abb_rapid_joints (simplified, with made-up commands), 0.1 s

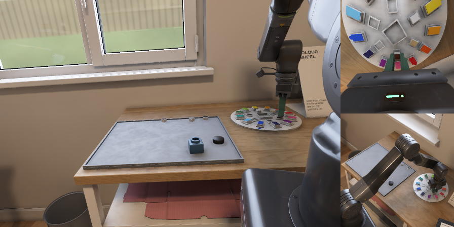R joints -2 63 67 0 50 -72, 669 -48 38, 1 0 -100, 96 -27 1, 15. Torso joints 473. Base. Camera -145 159 312, 91 27 -32, 26 -96 -7
MoveAbsJ [-1.7,63.1,67.0,-0.2,49.6,-72.3], v10, fine, tool0;
g_MoveTo 15.2;
Set_torso [472.6];
Set_base [0.0,0.0,0.0];

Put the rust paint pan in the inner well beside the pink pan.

MoveAbsJ [-1.7,63.2,67.0,-0.2,49.4,-72.3], v20, fine, tool0;
g_MoveTo 10.3;
Set_base [-0.1,0.2,0.0];
